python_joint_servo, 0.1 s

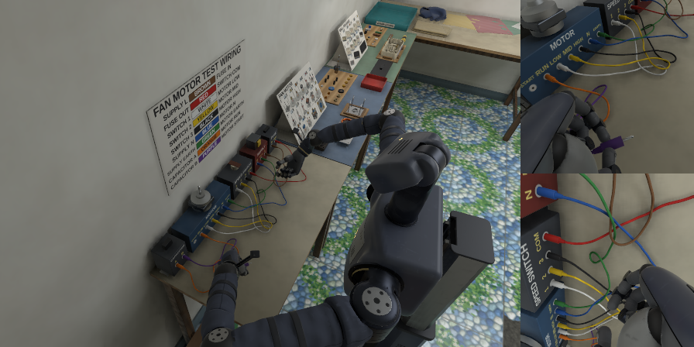R joints 41 87 -68 95 -39 38 -85, 497 -389 145, 58 81 -8, -1 -9 -100, 11, tips 17 29 106, 17 65 108, 7 44 74, -10 41 66, -21 38 59. L joints 91 39 -124 106 91 -17 26, 458 48 82, -31 -28 -91, -73 68 4, 1, tips 18 -34 107, 19 -56 108, 7 -44 67, -10 -41 59, -21 -41 54. Torso joints 728. Camera 188 613 1166, 25 -67 -70, -93 -36 1
right.servo_j([0.712, 1.521, -1.191, 1.667, -0.674, 0.670, -1.488])
right.gripper.move(0.011)
right.move_thumb(0.017, 0.029, 0.106)
right.move_index(0.017, 0.065, 0.108)
right.move_middle(0.007, 0.044, 0.074)
right.move_ring(-0.010, 0.041, 0.066)
right.move_little(-0.021, 0.038, 0.059)
left.servo_j([1.591, 0.686, -2.156, 1.843, 1.596, -0.296, 0.450])
left.gripper.move(0.001)
left.move_thumb(0.018, -0.034, 0.107)
left.move_index(0.019, -0.056, 0.108)
left.move_middle(0.007, -0.044, 0.067)
left.move_ring(-0.010, -0.041, 0.059)
left.move_little(-0.021, -0.041, 0.054)
torso.move(0.728)

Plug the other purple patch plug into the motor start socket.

right.servo_j([0.669, 1.518, -1.150, 1.666, -0.679, 0.668, -1.487])
right.move_thumb(0.017, 0.028, 0.106)
right.move_middle(0.006, 0.043, 0.073)
left.servo_j([1.545, 0.708, -2.104, 1.887, 1.161, -0.344, 0.955])
left.gripper.move(0.000)
left.move_thumb(0.018, -0.036, 0.105)
left.move_index(0.019, -0.053, 0.106)
left.move_ring(-0.010, -0.042, 0.059)
torso.move(0.731)
